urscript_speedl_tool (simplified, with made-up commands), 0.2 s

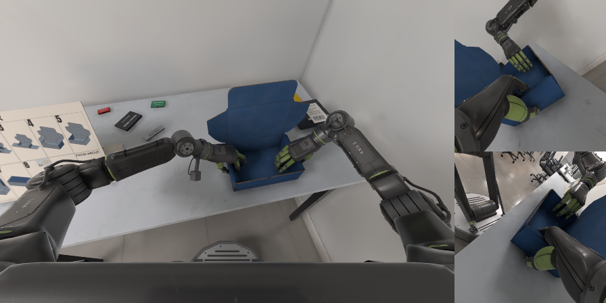R 265 602 354, 0 100 2, -95 1 -30, 56, tips 16 39 125, 23 109 123, 5 112 124, -15 109 121, -29 105 102. L 13 578 322, 19 98 3, -97 19 -17, 31, tips 20 -34 125, 24 -69 129, 3 -91 128, -11 -66 123, -31 -88 110. Base. Head 0 55. Camera 1418, 0 82 57, 100 0 0

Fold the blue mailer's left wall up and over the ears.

right: speedl(in_tool([0.000, 0.000, 0.000, 0.00, 0.00, 0.00]), a=5)
right: rq_move(116)
right: set_thumb([0.000, 0.000, 0.000])
right: set_index([0.000, 0.000, 0.000])
right: set_middle([0.005, 0.000, 0.006])
right: set_ring([0.000, 0.000, 0.000])
right: set_little([0.000, 0.000, 0.000])
left: speedl(in_tool([0.000, 0.005, 0.020, 0.00, 0.00, 0.00]), a=5)
left: rq_move(212)
left: set_thumb([-0.014, -0.040, -0.013])
left: set_index([-0.004, 0.025, -0.003])
left: set_middle([0.000, 0.000, 0.000])
left: set_ring([0.000, 0.000, 0.000])
left: set_little([0.000, 0.000, 0.000])
set_base([0.000, 0.000, 0.00])
set_head([0.00, 0.00])
